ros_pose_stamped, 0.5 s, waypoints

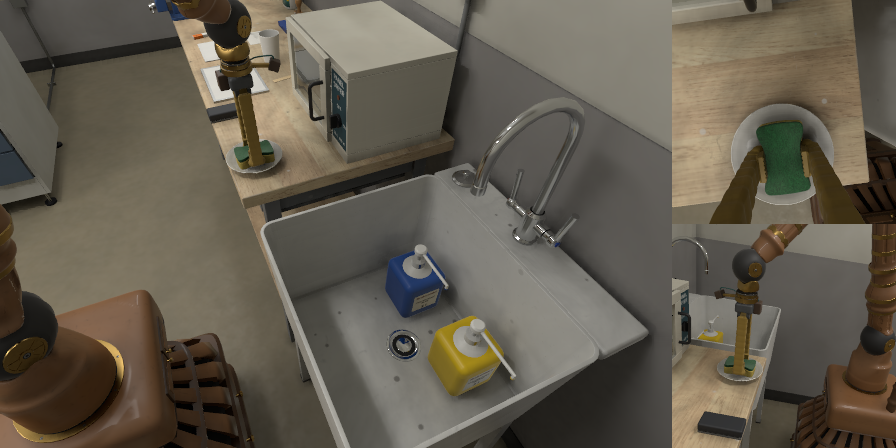R 537 360 915, 0 0 -100, 1 -100 0, 47. Camera 411 -513 1531, 26 64 -72, 92 -39 -1
pose: {position: {x: 0.5372, y: 0.3600, z: 0.9152}, orientation: {x: -1.000, y: -0.003, z: 0.002, w: 0.001}}
gripper: {position: 0.0467}

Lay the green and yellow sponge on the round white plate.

pose: {position: {x: 0.5371, y: 0.3598, z: 0.9152}, orientation: {x: -1.000, y: -0.003, z: 0.002, w: 0.001}}
gripper: {position: 0.0757}
